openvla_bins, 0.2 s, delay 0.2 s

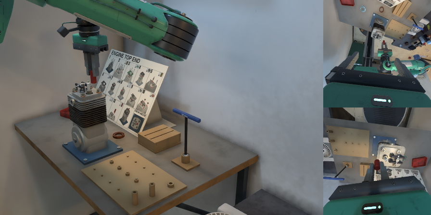R -224 -116 1128, 1 93 38, -82 -20 53, 17. L -168 -445 1241, -27 95 -13, 79 14 -60, 110. Base. Camera 610, -1 -93 -38

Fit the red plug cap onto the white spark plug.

125 130 132 128 128 128 31 128 128 128 128 128 128 255 128 128 128
